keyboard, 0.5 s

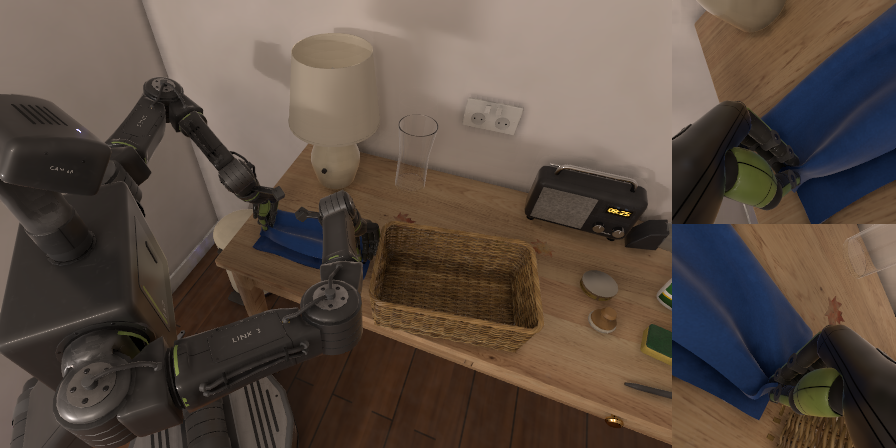R 41 817 641, 16 94 -32, 35 25 90, 0, tips 16 42 126, 22 54 127, 4 48 127, -13 47 121, -28 49 109. L -209 818 761, -9 97 -21, -39 -23 -89, 0, tips 15 -34 124, 21 -49 125, 4 -47 126, -13 -47 122, -28 -49 109. Camera 863, -2 73 68, 100 3 0

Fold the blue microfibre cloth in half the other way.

R> f3 s2 thumb 1 4 -2 index -1 -3 -1 middle 0 -1 -1 L> a1 f1 s1
